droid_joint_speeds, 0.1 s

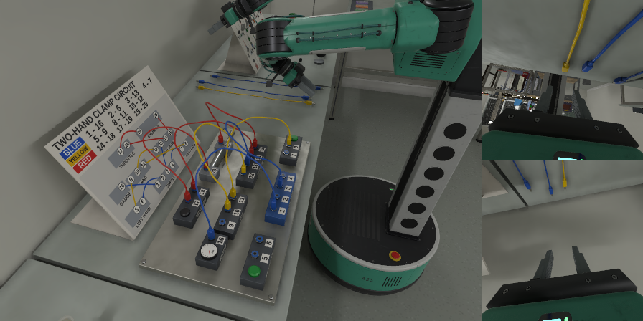R joints 91 22 -99 89 37 -66 -98, 785 -53 250, 81 1 -59, -1 100 0, 39. L joints 83 9 -117 86 138 -80 61, 375 -24 62, -81 -2 -59, 2 -100 1, 40. Torso joints 663. Base. Camera 292 1164 684, 23 -73 -65, -95 -30 -1

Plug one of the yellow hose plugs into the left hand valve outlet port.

[0.00, 0.00, 0.00, 0.00, 0.00, 0.00, 0.00, 0.65, 0.00, 0.00, 0.00, 0.00, 0.00, 0.00, 0.00, 0.64, 0.000, 0.000, 0.000, 0.00]
